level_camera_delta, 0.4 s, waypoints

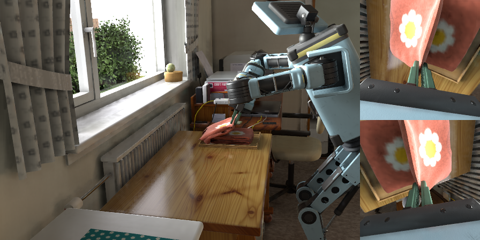R 280 469 1865, -38 92 8, -90 -39 22, 7. L 245 467 1733, -37 92 12, 89 39 -23, 8. Base. Camera 586, -1 25 97, 100 5 0

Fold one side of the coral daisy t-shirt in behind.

R520517495501500505498 L520517495501500505498 B500500500
